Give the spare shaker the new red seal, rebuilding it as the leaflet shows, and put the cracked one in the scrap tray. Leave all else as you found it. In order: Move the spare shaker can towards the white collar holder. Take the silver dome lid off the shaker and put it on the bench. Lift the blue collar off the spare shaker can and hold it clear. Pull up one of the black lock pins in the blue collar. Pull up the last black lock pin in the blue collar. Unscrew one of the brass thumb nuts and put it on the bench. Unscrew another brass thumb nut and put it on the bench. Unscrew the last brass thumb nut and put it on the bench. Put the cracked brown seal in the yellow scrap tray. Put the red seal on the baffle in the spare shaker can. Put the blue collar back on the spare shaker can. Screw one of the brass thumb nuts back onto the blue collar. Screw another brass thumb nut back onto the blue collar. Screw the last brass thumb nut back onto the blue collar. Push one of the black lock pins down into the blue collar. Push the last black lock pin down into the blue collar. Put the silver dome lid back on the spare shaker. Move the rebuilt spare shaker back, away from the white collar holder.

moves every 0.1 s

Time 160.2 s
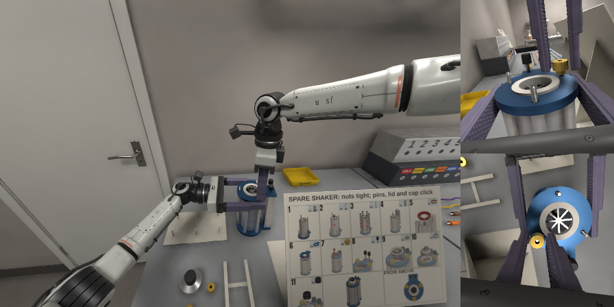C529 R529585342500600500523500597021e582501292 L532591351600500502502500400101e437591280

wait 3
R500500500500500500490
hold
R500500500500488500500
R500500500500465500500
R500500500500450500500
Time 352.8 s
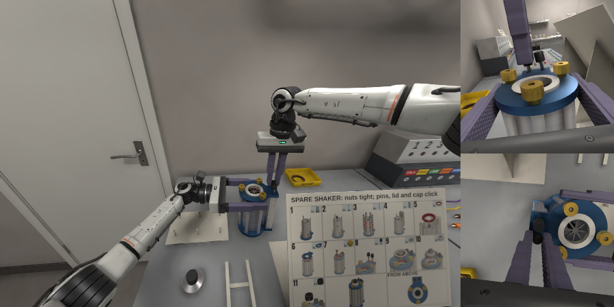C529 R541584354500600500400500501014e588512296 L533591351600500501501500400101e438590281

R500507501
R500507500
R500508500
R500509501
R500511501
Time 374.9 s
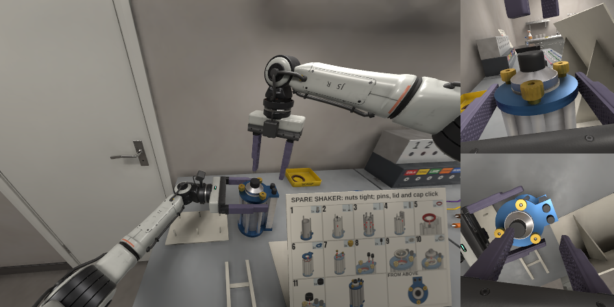C529 R535566346500600500586500450070e588514297 L533591351600500501501500400115e438590280

R534465478
R536467478e530485480 L500501500
R536473478499500500500e528482476 L499504500
R533480479e526487477 L498507500500501500500
R525488485 L498508500
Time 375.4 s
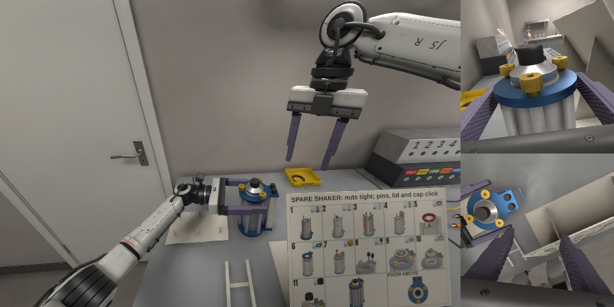C529 R554551334499600501586501450070e604506285 L533593351600500500500500400115e438590280

R516495491 L498507500500501500500
R507499495 L499505500
R502500498
L500500500
hold
hold
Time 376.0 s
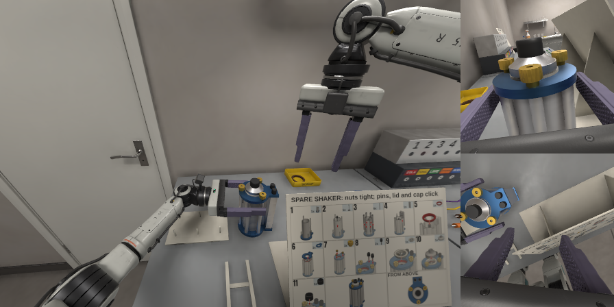C529 R557550332500600500586500450070e608506283 L532595351600500500500500400115e439590280

L498500501 B500500499
R501500500 B500500497
R502500499500501500500 L498500501 B500500494
R504500499 L497500500500499500500 B500500492
R505500498500501500500 L494500501 B500500490
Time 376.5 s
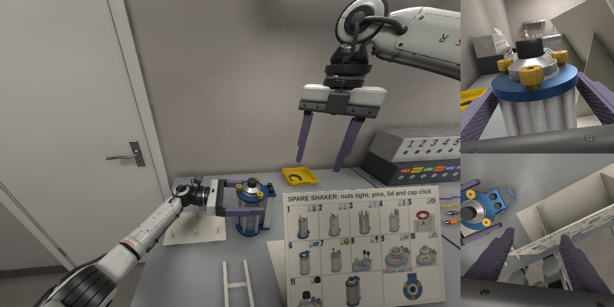C529 R558550332500600500586500449070e608507283 L531595351600500500500500400115e438590280

R504500498500501500500 L492500501500498500500 B500500488
R503500498500501500500 L491500502 B500500487
R503500499 L489501502500498500500 B500500485
R503500499500501500500 L487500502500497500500 B500500483
R504500498 L486500502500497500500 B500500481
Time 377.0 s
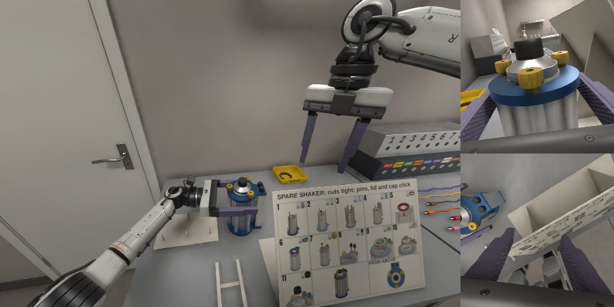C529 R560550331500600500585500447070e610507282 L525595352600501505505500400115e433592277

R504500498500501500500 L484500502500497499500 B500500480
R503500499 L482500502500496499500 B500500479
R502500499 L481500502500496500500 B500500479
L480500501500496500500 B500500478
R501500499 L479500501500496500500 B500500477
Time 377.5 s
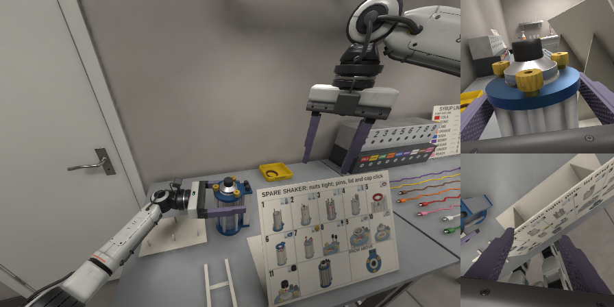C529 R561550330500600500585500447070e611507281 L514595353599500512512500401115e426595272

R501500499500501500500 L479500501500496500500 B500500477
R501500500 L479500501500496500500 B500500477
L478500500500496500500 B500500477
L478500500500496500500 B500500477
L478500500500496500500 B500500478
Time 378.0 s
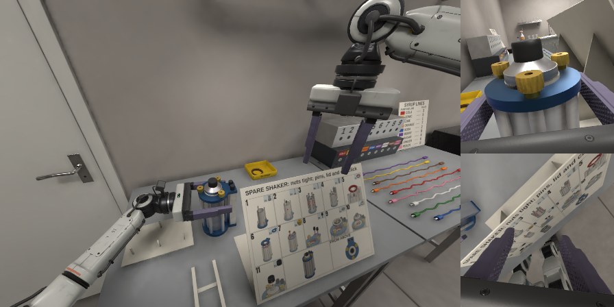C529 R562550330500600500584500446070e611507281 L502595353598501521521500402115e417596266

R499500500 L478500499500496500500 B500500479
R498500501500499500500 L479500499500495499500 B500500480
R498500501 L480500499500496499500 B500500482
R498500501 L481500498500496500500 B500500483
R497500501 L482500498500496500500 B500500485
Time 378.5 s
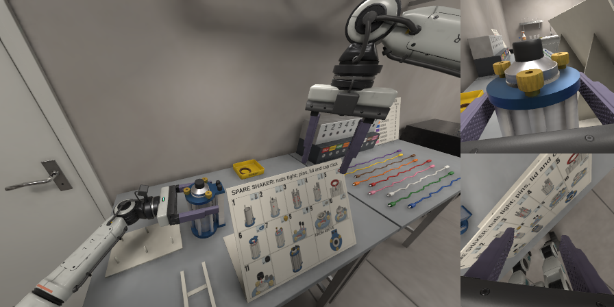C529 R561550331500600500585500447070e611507281 L491595352596500529529500404115e410598259

R497500501500499500500 L484501498500497500500 B500500486
R497500501 L485500499500497500500 B500500488
R497500502 L487500498500498500500 B500500490
R496499502500499500500 L488500498500498500500 B500500492
R496499502 L490500498500498500500 B500500495
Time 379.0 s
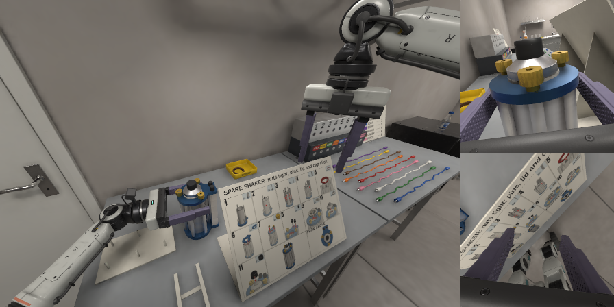C529 R559550332500600500586500448070e610507282 L483595351594500534534500406115e406598255

R496500502500499500500 L492500499 B500500497
R496501502 L494500499500499500500
R496500501500499500500 L496500499
R497500501 L497500499500499500500
L498500500
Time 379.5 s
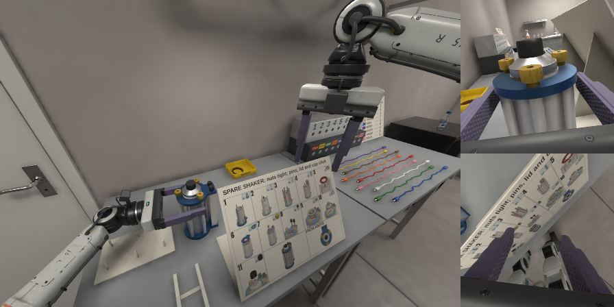C529 R557550332500600500586500449070e608507283 L480595350593500536536500407115e404598253

hold
R500500500
hold
hold
L500500500500500500460
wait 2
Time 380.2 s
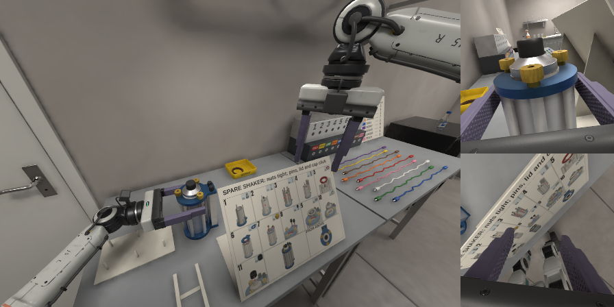C529 R557550332500600500586500449070e608507283 L480595351593500536536500407100e404598253

hold
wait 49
L499498501
L499495502500499500500
L498492505500497500500
L497488509500494500500
